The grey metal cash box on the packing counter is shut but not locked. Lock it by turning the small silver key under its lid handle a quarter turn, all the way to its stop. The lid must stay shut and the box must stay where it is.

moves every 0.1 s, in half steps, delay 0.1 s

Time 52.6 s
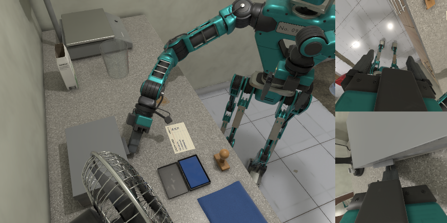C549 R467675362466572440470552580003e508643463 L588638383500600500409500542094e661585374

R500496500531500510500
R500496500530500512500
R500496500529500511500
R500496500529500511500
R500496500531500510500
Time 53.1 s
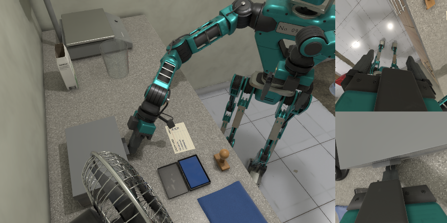C549 R467675362458582461466526591003e511638454 L588638383500600500409500542094e661585374

R500496500529500511500
R501496499524500509500
R503496500519500507500
R503496500511498505500
R501496501506498503500
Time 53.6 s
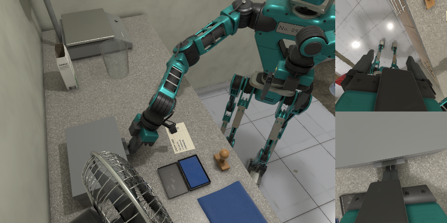C549 R467675362450585482466500594003e517632442 L588638383500600500409500542094e661585374

R501496501506498503500
hold
hold
R501496501506498503540
R504494501504498501540
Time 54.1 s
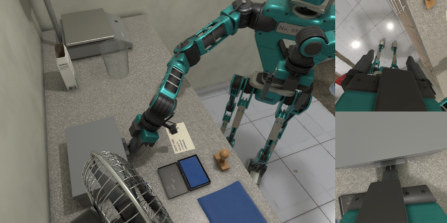C549 R467675362450585483466499594003e517632441 L588638383500600500409500542094e661585374

R504494501504498501540
R504496504504500501540
R509488505501500501540
R516474507501500501540
R526454511501500499540
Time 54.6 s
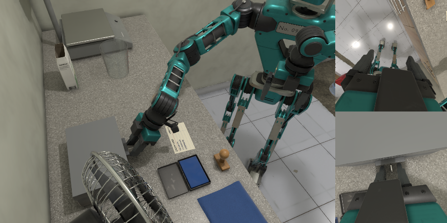C549 R468673362449585484465497594038e517632442 L588638383500600500409500542094e661585374

R537436513500500500540
R544426517500500500538
R543424519
R537438513
R531454508
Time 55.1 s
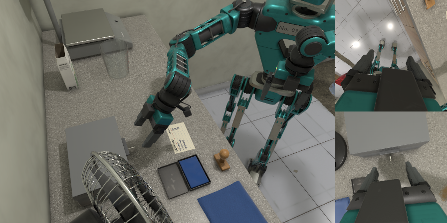C549 R479654367449585484465497594088e512626447 L588638383500600500409500542094e661585374

R518476504
hold
hold
hold
hold
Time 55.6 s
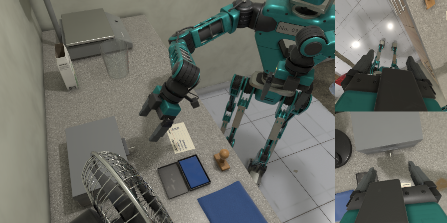C549 R482649367450585484465497594094e512625446 L588638383500600500409500542094e661585374

hold
hold
hold
hold
hold
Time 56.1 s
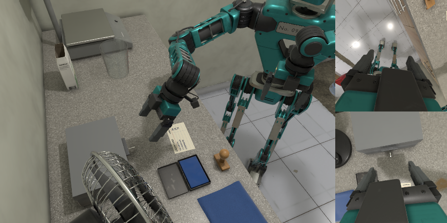C549 R482649367450585484465497594094e512625446 L588638383500600500409500542094e661585374

hold
hold
hold
hold
hold
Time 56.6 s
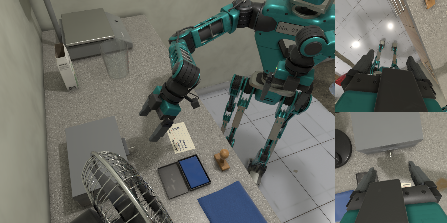C549 R482649367450585484465497594094e512625446 L588638383500600500409500542094e661585374

done
